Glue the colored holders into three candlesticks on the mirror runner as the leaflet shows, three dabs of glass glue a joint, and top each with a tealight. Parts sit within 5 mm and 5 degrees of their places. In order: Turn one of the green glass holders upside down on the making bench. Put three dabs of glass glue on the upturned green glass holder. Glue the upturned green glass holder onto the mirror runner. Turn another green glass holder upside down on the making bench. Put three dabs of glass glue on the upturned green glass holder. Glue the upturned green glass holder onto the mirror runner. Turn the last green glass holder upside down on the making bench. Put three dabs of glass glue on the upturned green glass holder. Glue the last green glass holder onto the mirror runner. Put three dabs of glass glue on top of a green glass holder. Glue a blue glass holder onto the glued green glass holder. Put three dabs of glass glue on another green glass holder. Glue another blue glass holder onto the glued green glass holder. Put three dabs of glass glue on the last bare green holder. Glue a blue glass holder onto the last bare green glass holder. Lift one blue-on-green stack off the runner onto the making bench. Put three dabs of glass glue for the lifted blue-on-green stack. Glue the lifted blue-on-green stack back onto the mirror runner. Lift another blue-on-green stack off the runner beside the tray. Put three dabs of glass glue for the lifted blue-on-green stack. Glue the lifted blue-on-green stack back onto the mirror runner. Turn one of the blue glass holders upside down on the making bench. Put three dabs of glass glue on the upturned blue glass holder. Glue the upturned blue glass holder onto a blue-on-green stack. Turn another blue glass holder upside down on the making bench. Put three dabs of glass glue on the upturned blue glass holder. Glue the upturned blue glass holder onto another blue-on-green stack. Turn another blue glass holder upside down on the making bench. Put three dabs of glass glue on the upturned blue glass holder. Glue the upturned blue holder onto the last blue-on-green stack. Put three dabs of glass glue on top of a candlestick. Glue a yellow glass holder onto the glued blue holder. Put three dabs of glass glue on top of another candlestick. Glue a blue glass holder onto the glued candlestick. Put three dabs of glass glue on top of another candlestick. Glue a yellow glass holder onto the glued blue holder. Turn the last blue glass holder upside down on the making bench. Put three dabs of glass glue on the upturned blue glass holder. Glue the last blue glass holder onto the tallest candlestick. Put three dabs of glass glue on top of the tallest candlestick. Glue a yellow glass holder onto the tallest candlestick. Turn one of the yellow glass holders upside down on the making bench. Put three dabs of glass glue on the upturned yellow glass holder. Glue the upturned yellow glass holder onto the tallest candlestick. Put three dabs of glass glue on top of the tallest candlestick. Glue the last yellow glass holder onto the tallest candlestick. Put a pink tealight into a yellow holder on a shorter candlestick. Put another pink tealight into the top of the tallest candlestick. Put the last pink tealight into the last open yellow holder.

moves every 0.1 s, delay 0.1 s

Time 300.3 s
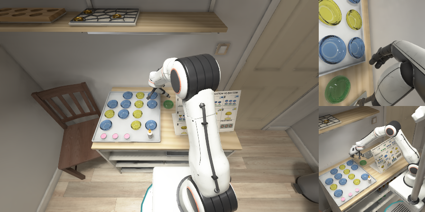C549 R510672437551584520446514583104t521504677i534629678m509629678r486557593l469556585e523548322 E500550

R515499504502514509500
R513500503502515509500
R511500502501515509500
R510501501501515509500
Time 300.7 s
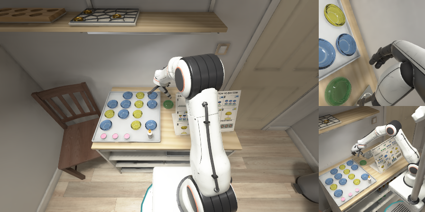C549 R515673439541590512464505593104t521504677i534629678m509629678r486557593l469556585e525548323 E500550

R509501500502515509500
R509502499502515508500
R509501499501515508500
R507502498501516507500
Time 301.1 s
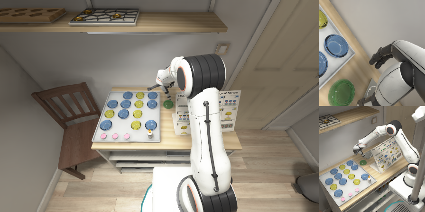C549 R518674439530595505486499599104t521504677i534629678m509629678r486557593l469556585e527549324 E500550

R505502496501516507500
R503502495501516507500
R503502494501516506500
R503503493501517506500
